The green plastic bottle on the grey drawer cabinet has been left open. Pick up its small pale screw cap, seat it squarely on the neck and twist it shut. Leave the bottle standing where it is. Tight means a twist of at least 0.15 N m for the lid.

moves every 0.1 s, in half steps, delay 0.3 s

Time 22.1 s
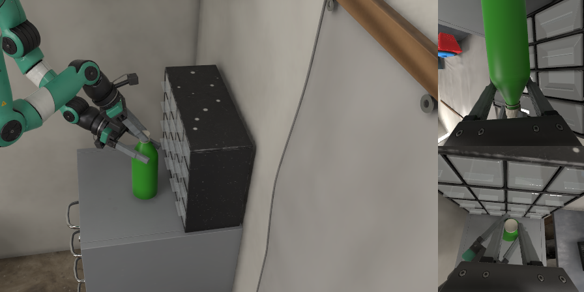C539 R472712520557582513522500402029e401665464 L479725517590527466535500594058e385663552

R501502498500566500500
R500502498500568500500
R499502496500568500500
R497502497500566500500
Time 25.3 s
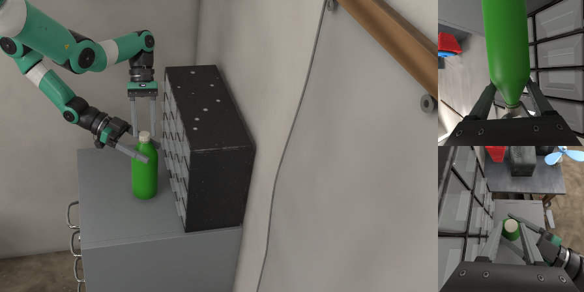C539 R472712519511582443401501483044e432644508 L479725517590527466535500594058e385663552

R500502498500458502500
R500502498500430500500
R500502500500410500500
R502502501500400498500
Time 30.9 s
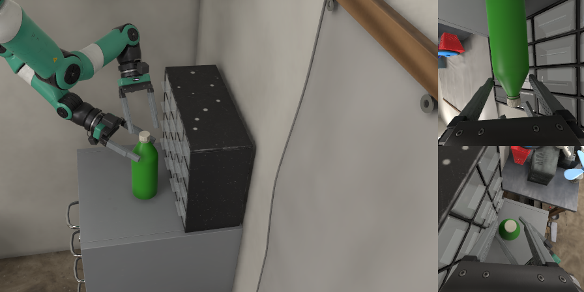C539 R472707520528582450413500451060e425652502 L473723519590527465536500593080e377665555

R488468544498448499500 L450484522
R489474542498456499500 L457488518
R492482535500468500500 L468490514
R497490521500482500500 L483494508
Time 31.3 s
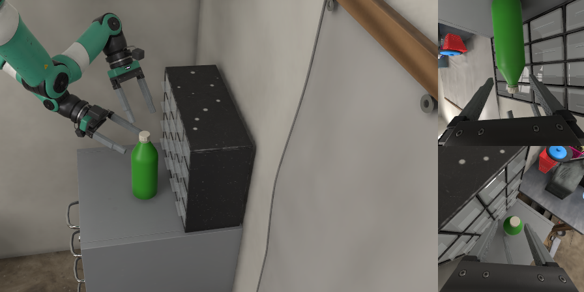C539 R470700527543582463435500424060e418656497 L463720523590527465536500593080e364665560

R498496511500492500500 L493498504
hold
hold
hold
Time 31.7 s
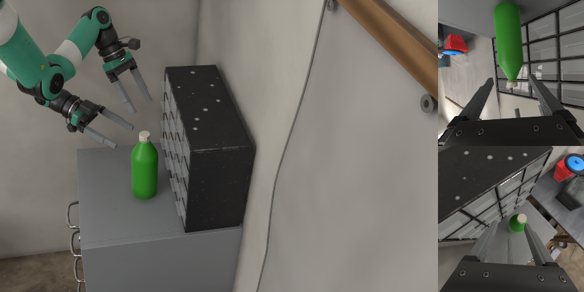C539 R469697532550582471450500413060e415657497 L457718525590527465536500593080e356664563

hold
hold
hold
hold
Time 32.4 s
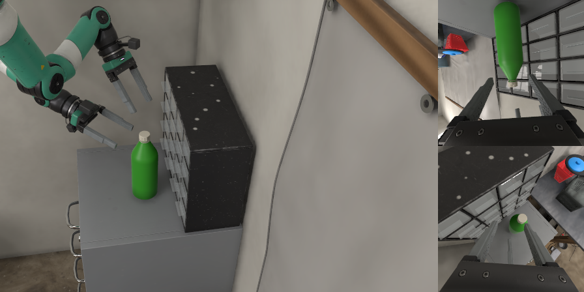C539 R469697532550582471451500413060e415657497 L457719525590526465536500593080e356664563

done
